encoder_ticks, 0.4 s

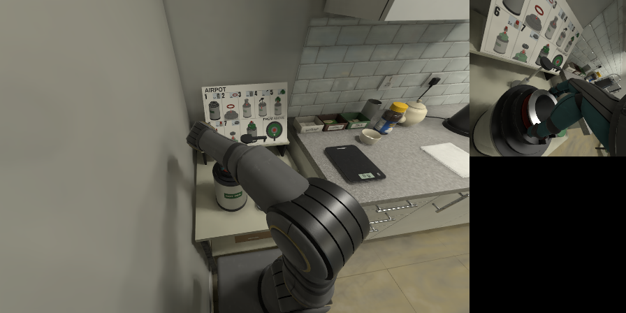R joints -89 6 -60 105 -35 68 90, 440 111 1033, 0 -3 -100, 67 -75 2, 68, tips 13 0 105, 18 81 106, 4 81 105. Torso joints 505. Base. Camera 20 149 1480, 70 -9 -71, -13 -99 0
1039,2118,1365,3247,1649,2818,3066,68,13,0,105,18,81,106,4,81,105,505,0,0,2048

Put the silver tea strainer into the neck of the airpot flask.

1043,2124,1366,3257,1651,2805,3072,53,14,9,105,17,74,107,4,79,105,505,0,0,2048
